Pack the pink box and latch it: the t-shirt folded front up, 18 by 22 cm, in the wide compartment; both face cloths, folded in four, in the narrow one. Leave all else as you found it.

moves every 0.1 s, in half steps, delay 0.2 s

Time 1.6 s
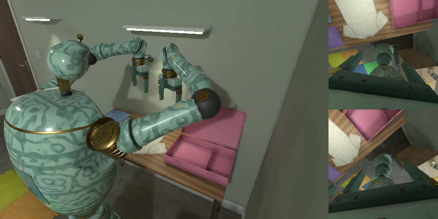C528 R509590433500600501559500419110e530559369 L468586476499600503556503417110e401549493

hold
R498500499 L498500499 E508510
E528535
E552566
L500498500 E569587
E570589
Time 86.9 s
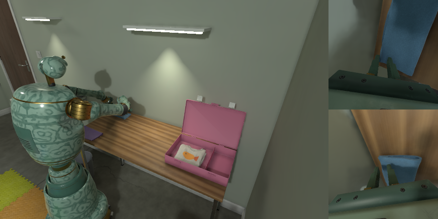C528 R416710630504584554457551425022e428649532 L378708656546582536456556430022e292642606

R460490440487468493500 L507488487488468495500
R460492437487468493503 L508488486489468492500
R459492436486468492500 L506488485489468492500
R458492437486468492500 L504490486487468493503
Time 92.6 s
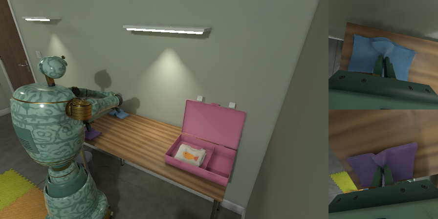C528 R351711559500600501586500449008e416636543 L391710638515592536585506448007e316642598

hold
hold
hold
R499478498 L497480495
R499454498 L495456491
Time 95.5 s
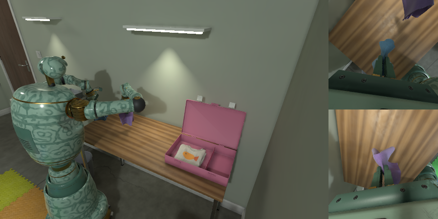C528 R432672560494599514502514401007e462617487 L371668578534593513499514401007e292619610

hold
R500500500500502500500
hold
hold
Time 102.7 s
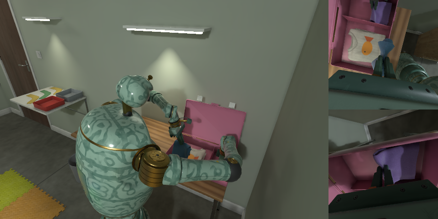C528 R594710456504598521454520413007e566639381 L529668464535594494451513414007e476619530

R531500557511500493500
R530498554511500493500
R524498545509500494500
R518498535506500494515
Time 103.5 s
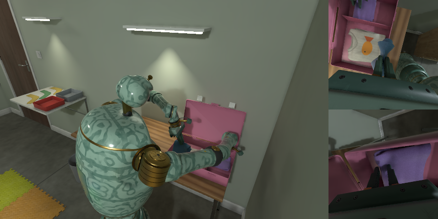C528 R604712476510594533457534416011e555642405 L529668464535593494451513414007e476619530

R501478503
R498456496
R491442488
R484436476497500501503
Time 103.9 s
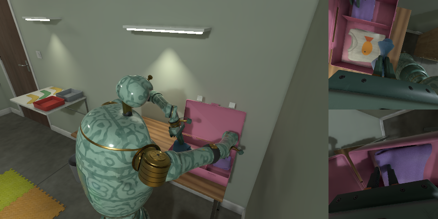C528 R605710477511594533457535417021e554641407 L529668464535593494451513414007e476619530

R475436456495500504500
R466440437492500505491
R460446424490500505500 L500500496
R459454415489500507492 L504500490
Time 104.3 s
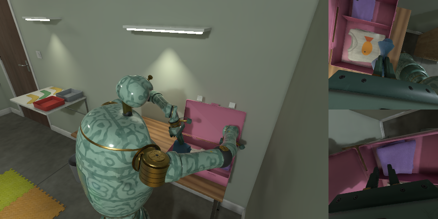C528 R602697472511594532457533416024e563634393 L529668464535593494451513414007e476619530

R458464408489500510500 L507500481498500499500
R460474402490500508497 L514500471
R465480401491500506500 L516502463498500499500
R466486399491500506500 L518502459496500500500
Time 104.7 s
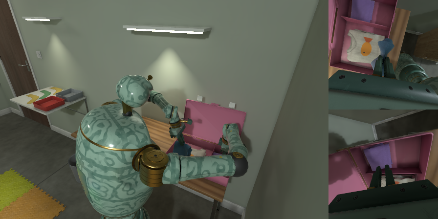C528 R594687454507597525455525414012e569626373 L530668462535593494451513414007e477619528

R466490399492500505500 L520502461
R468492400492500505493 L523502460497500498500
R468492400492500505500 L526502458
R465494401 L532502456498500499500
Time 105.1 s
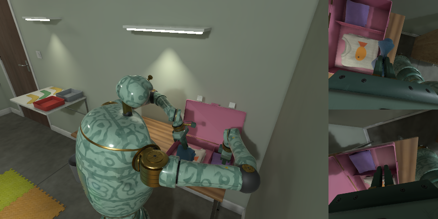C528 R586684432505598520454520413007e568623353 L535669453535593492451511413007e484620522

R463494401495500504500 L539504456
R464494402 L545504458498500499500
R464494402 L551504459
R463494404 L554504458
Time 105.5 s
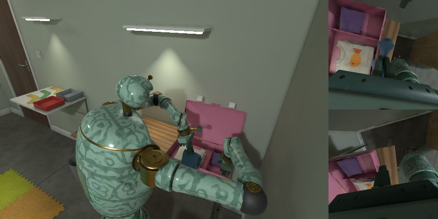C528 R579682410503599516454516413000e563621333 L542670444536593491452510413007e491621513

R470496420 L547502466
R478498441 L535500475
R486498470 L519500488
hold
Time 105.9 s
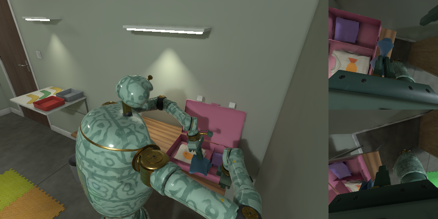C528 R572681390502599516454515413000e551621314 L553671435536593491452510413007e498622502

hold
hold
hold
hold
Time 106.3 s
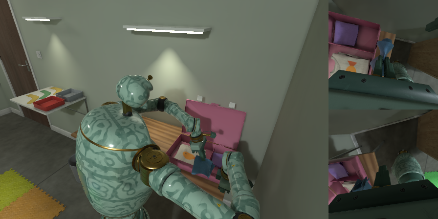C528 R570681387502599516454515413000e548621311 L556671434536593490452510413007e499623500

R501500498
hold
hold
hold
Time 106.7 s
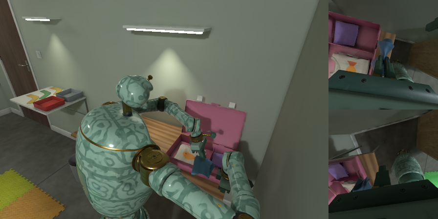C528 R570681386502599515454514413000e548621311 L556671433536593490452510413007e499623500

hold
hold
hold
hold
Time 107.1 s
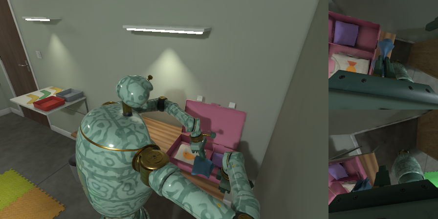C528 R570681386502599515454514413000e548621311 L556671433536593490452510413007e499623500

hold
hold
hold
hold
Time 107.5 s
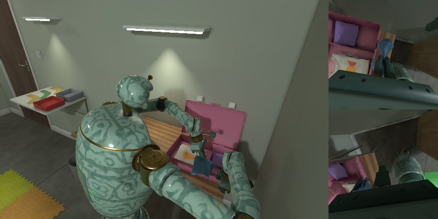C528 R570681386502599515454514413000e548621311 L556671434536593490452510413007e499623500

hold
hold
hold
hold
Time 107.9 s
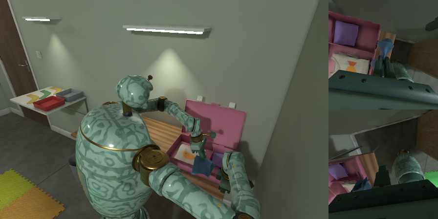C528 R570681386502599515454514413000e548621311 L556671434536593490452510413007e499623500

hold
hold
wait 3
L520502487
L545508474497502501500
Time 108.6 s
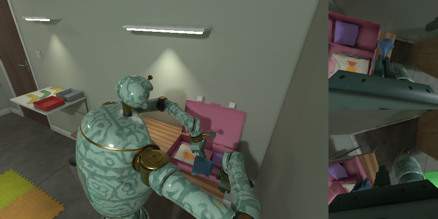C528 R570681386502599515454514413000e548621311 L556671433536593490452510413007e499623500

L561522463
L568536462
L551552490
L531562522498500499500
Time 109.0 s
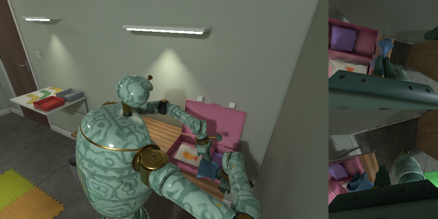C528 R570681386502599515454514412000e548621311 L565674429536593489451508413007e502626492

L527558547
L531548560
L531546560
L530548558
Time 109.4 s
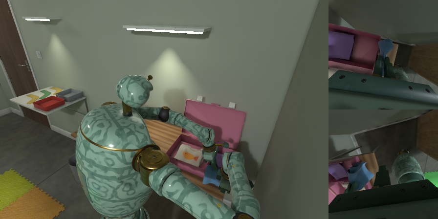C528 R570681386502599515454514412000e548621311 L574686432535593489451508413007e502634486

L526548556
L524546553
L524544548
L522540544
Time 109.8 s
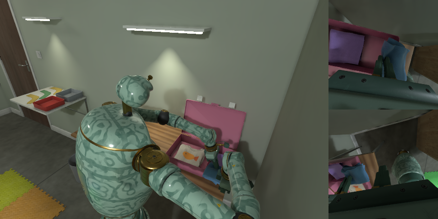C528 R570681386502599515454514413000e548621311 L581697445535593488451508413007e500640488

L521538542
L521536542
L518528535
L513522525501500498504
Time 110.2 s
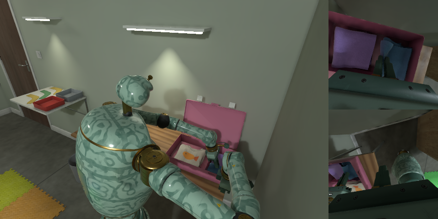C528 R570681386502599515454514413000e548621311 L586707455535593488451508413007e500645484

L508512514
L506502509500500500511
L505498508
L503496507
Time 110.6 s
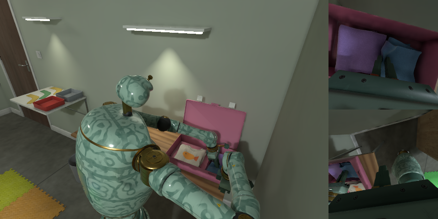C528 R570681386502599515454514413000e548621311 L589712461536593488451508413011e501646479

L505478508
L506456509
L503440507
L499430506503500499503
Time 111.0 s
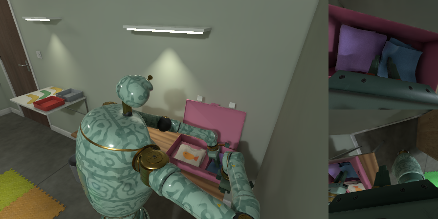C528 R570681386502599515454514412000e548621311 L590710463535593488451508413022e501644477

L493422519508500498500
L489414536512500496503e493458564
L488410549516498493500e490450565
L488410556519498493504
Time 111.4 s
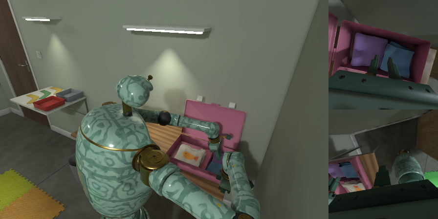C528 R570681386502599515454514413000e548621311 L590695465536593491451511413025e501639487

L488410556519500496500
L488410556519500496503
L487410558520500494500
L487410558520498494504
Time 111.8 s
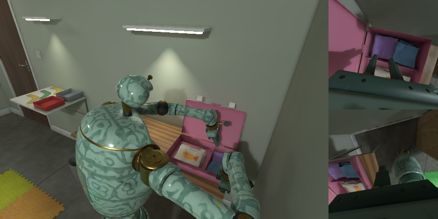C528 R570681386502599515454514413000e548621311 L588675476541591504453525415032e498628500

L487408558520498494500
L486410557519500496503
L486410557519500496500e482444522
L487410555520498494504
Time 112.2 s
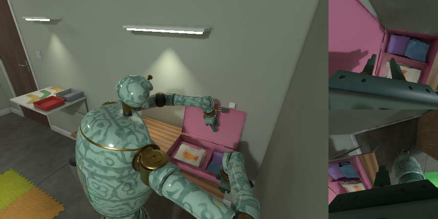C528 R570681386502599515454514413000e548621311 L585655489546587518455540420039e495617508

L489410559520498494500
L493418564519498493500
L502446572519500493500
L513476574519500493500
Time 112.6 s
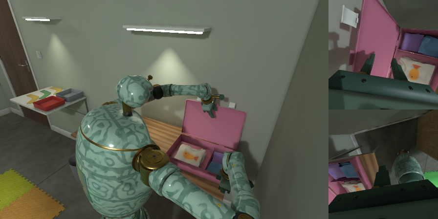C528 R570681386502599515454514412000e548621311 L582635501549581531458554427046e490606512

L519500561516500493500
L518516539509500496504
L512514519504500498500
hold
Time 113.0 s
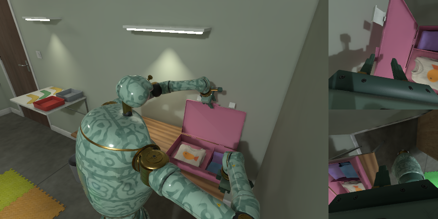C528 R570681386502599515454514413000e548621311 L584628516553574541461565435046e488605514

hold
hold
hold
L498498499500500500503
hold
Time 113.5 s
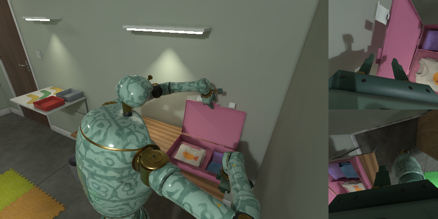C528 R570681386502599515454514413000e548621311 L586630518554573542461566436050e489606514

L497498501500500500494
hold
L502506504
L509518512
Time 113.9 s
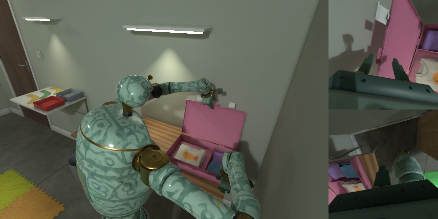C528 R570681386502599515454514413000e548621311 L585630519554573542461566436047e489606515

L511528521
R500498500 L510530522
L501520506501500498495
L488506478
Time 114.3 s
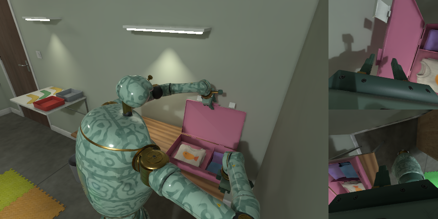C528 R570681386502599515454514413000e548621311 L587633521554573542461566436047e489608514

L474498455500500500491
L466496441501498503500
L462498432501496506496e497480498
L460500424501496506500e502474489
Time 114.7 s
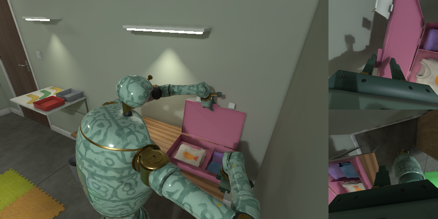C528 R570681386502599515454515413000e548621311 L585635518555572543462567436039e488609516

L456504416502496508500
L451508413504494509500
L451520413505492508500
L452528414507492507500
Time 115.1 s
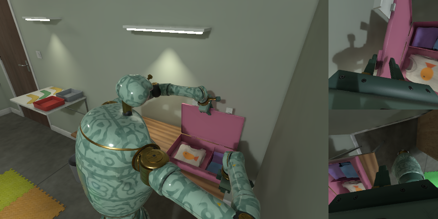C528 R570681386502599515454514412000e548620311 L576635501551573546461567436035e488605514

L453536417507492507505
L453542421507492507500
L454548426508492505500
L458552431512492503500
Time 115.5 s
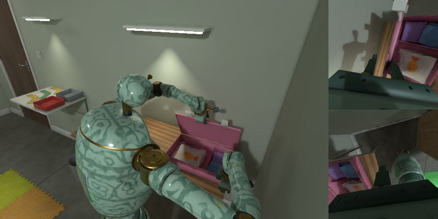C528 R570681386502599515454514412000e548620311 L566642483545573552462568437035e492600507

L463558435513494501493
L467562439515494498500
L469564448517494496500
L472564454518496497500
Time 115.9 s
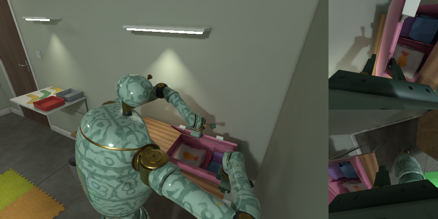C528 R570681386502599515454514412000e548620311 L557654467540569560464573442032e498599493

L477564462517496496500e521538433
L481562469516498493500e517556450
L484560476513498494503e514576471
L487556480510500495500e509600489
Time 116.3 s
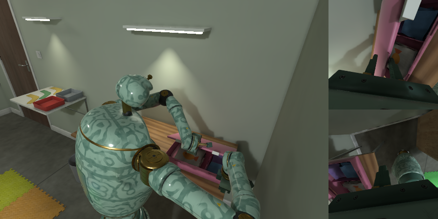C528 R570681386502599515454514413000e548621311 L551668456540558571468581451032e503604477

L490554482509500496500e501610498
L492552486509500496495e493606496
L493546489508502495500e490586494
L494536491e490558496
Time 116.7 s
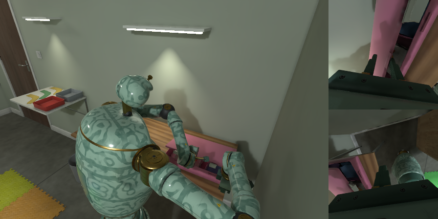C528 R570681386502599515454514413000e548621311 L549681451541550576472586458035e505624473

L496526495e492536497
L497522498500500500500e495526497
L497518498e495520497
L498512499e497514498
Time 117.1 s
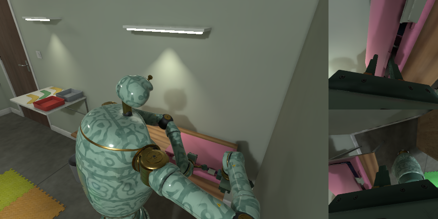C528 R570681386502599515454514412000e548621311 L548690449542547578473588461031e503639471

L498508499
L497508501
L499506502
L499506502
